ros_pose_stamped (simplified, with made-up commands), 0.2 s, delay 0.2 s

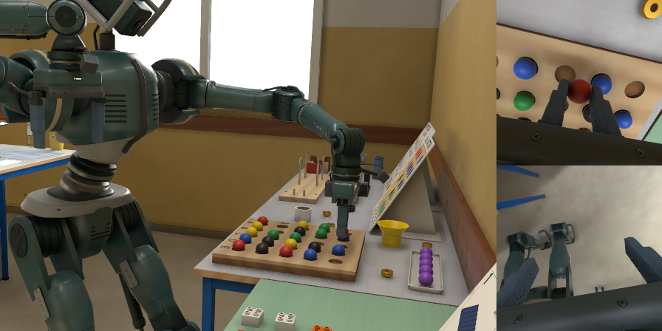R 289 -300 302, 0 0 -100, 0 -100 0, 110. L 573 242 75, 0 0 -100, 34 -94 0, 27. Base. Camera 1101 -888 431, -57 80 -17, 81 59 4
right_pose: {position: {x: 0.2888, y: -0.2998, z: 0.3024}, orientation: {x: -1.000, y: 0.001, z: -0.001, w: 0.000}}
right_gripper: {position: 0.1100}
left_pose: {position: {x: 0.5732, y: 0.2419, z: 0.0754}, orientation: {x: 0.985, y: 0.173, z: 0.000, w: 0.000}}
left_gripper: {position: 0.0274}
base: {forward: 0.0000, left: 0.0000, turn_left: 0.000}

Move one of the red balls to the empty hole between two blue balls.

right_pose: {position: {x: 0.2890, y: -0.3000, z: 0.3020}, orientation: {x: -1.000, y: 0.001, z: 0.000, w: 0.000}}
left_pose: {position: {x: 0.5662, y: 0.2631, z: 0.0421}, orientation: {x: 0.985, y: 0.173, z: 0.000, w: -0.001}}
left_gripper: {position: 0.0000}
